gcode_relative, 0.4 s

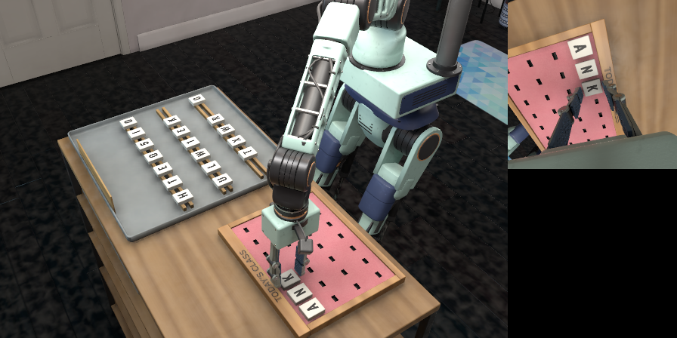R 555 366 51, 0 0 -100, 100 0 0, 47. Base. Camera 976 943 957, -38 -65 -66, -85 52 -1

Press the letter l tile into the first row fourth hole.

G91 G1 X-4.5 Y-59.0 Z24.5 A0.0 B0.0 C0.0 S57.9
